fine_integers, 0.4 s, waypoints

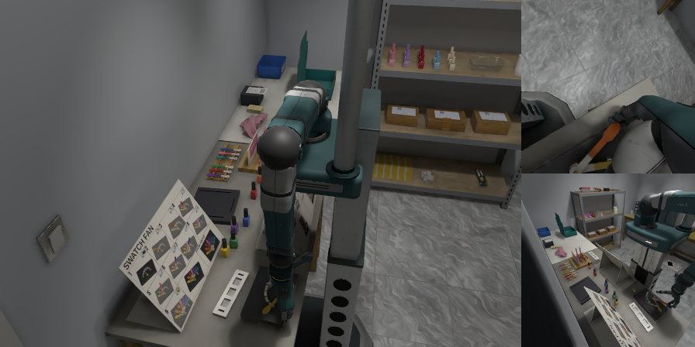R 71 284 81, 18 -57 -80, -24 76 -60, 96, tips 15 -12 123, 21 106 124, 4 106 125. Base. Camera -74 1110 1193, 20 -77 -60, -97 -23 -3
7139,28373,8092,-4389,28573,-9578,9600,1525,-1244,12282,2128,10579,12409,385,10639,12503,0,0,0

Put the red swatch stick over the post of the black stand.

9939,28502,8282,4333,30358,-10207,9600,1529,-1226,12255,2126,10535,12430,368,10573,12499,11,-1,-5
